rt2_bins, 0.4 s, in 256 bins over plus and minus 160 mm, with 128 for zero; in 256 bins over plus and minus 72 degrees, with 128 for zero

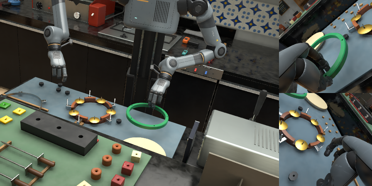R 358 -393 123, -1 0 -100, 87 50 -1, 36, tips 17 11 113, 27 82 114, 6 44 75, -13 40 67. L 376 87 78, 13 -3 -99, -96 26 -14, 8, tips 17 -34 123, 25 -59 125, 6 -58 125, -13 -40 59. Base. Camera 1632 65 815, -88 -4 -48, -12 98 14

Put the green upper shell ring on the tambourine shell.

0 128 128 128 128 128 128 160 128 128 128 128 128 128 128 128 128 128 128 128 123 79 151 128 127 128 255 129 121 123 128 131 126 128 130 127 128 127 127 128 128 128
